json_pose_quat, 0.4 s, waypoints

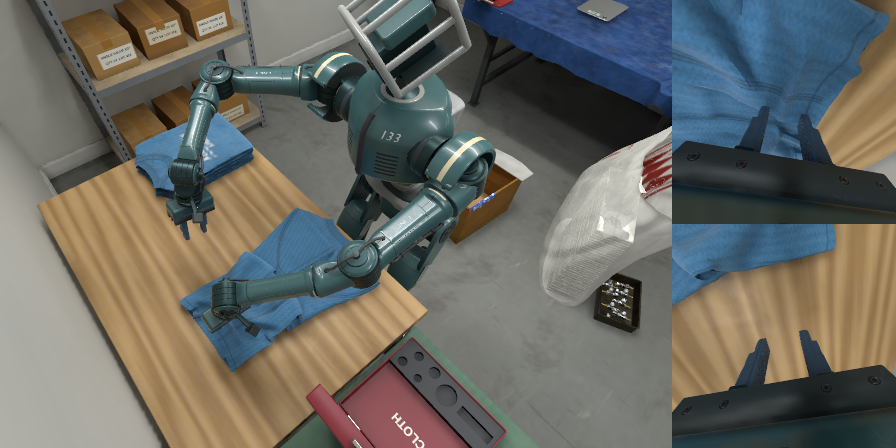R 543 -238 927, 17 1 -99, 99 -2 17, 40. L 610 -3 837, 5 -28 -96, 100 1 5, 38. Base. Camera 700 539 1871, -40 -46 -80, -76 65 0
{"right": {"position": [0.543, -0.238, 0.927], "rotation": [0.058, 0.710, 0.699, 0.062], "gripper": 0.040}, "left": {"position": [0.610, -0.003, 0.837], "rotation": [0.119, 0.700, 0.700, -0.082], "gripper": 0.038}, "base": [0.000, 0.000, 0.000]}

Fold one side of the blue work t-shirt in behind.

{"right": {"position": [0.507, -0.218, 0.922], "rotation": [0.035, 0.709, 0.703, 0.037]}, "left": {"position": [0.559, 0.029, 0.901], "rotation": [0.074, 0.705, 0.704, -0.039], "gripper": 0.041}}
